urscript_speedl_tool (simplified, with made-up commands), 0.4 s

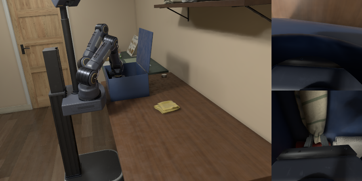R -194 686 1991, 0 100 0, 97 0 22, 26. L -242 686 2200, 0 100 0, 97 0 22, 26. Base. Camera 711, -3 33 94, 100 8 0

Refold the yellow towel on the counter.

right: speedl(in_tool([0.001, -0.001, -0.001, 0.00, 0.00, 0.00]), a=5)
right: rq_move(176)
left: speedl(in_tool([0.001, 0.000, 0.000, 0.01, 0.00, 0.00]), a=5)
left: rq_move(175)
set_base([0.000, 0.000, 0.000])
